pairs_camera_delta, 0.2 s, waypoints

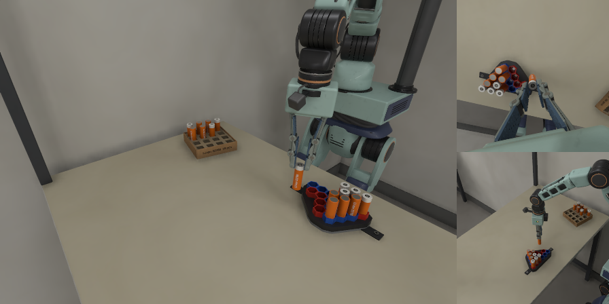R 171 17 625, 0 87 50, -94 -18 29, 20. Base. Camera 462, 0 -87 -50

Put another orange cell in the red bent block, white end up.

position x=+29 y=+23 z=-28 rotation rx=-0.7 ry=-0.1 rz=+0.1 grip=-9
